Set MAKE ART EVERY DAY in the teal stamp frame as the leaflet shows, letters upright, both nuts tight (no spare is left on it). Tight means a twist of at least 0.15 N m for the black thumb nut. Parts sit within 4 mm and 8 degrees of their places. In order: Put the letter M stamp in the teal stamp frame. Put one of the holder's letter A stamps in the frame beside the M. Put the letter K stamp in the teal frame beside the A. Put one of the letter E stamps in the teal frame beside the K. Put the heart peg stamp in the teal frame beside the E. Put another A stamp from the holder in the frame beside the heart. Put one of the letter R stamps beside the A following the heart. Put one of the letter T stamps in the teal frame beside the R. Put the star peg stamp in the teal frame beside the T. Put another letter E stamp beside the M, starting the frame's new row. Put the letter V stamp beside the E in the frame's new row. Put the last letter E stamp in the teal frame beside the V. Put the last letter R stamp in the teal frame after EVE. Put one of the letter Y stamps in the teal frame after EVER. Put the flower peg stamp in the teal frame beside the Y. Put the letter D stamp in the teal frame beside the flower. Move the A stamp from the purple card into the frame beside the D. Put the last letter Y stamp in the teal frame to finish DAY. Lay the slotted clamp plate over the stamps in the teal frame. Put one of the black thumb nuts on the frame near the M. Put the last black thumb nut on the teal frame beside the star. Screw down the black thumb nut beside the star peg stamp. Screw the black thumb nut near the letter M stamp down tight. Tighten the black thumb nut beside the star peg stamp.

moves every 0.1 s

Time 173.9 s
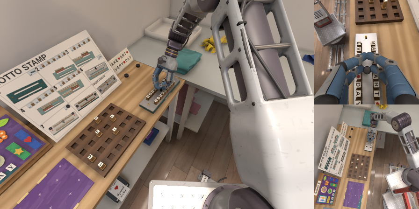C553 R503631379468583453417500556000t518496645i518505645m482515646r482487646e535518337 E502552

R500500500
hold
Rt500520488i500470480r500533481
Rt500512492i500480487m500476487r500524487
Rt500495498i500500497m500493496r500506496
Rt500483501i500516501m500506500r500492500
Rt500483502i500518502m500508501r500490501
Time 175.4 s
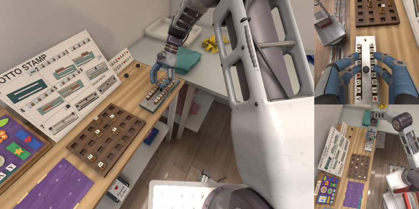C553 R502625380468583454418500557032t518476647i518524646m482524647r482476647e534515335 E502552

R474495519500508500500
R465501526500511501500
R458502530500512501500
R456502531499513500500
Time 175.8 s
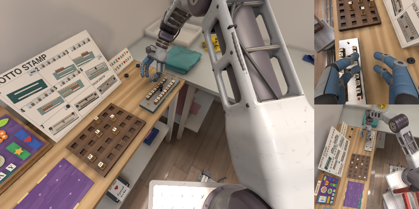C553 R488624390461583459427500568033t518475647i518525646m482525647r482475647e529521338 E502552

R454501531500514500500
R455500531500514501500
R456500531500514501500
R457501531500514501500
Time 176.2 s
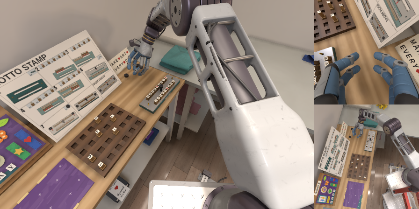C553 R469624403454582466441501581033t518475647i518525646m482525647r482475647e522533341 E502552

R460502530500513501500
R465505528500511501500
R474515520501508501500
R484523511501505501500
